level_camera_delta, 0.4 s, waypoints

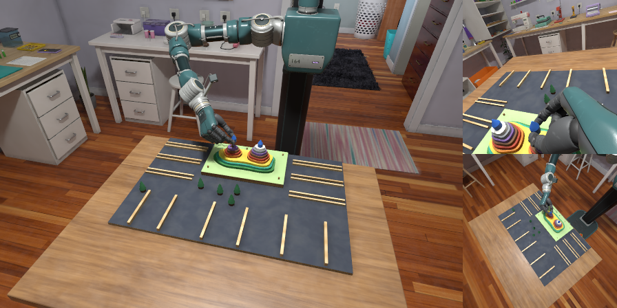R 2 549 815, 76 63 -14, -18 0 -98, 4, tips 16 34 125, 16 60 127, 7 44 68, -10 41 61, -21 40 55. Camera 667, 0 60 80, 100 0 0

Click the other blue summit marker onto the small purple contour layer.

R493516509500499500496t501506498i501493498m500500500r500500500l500500500
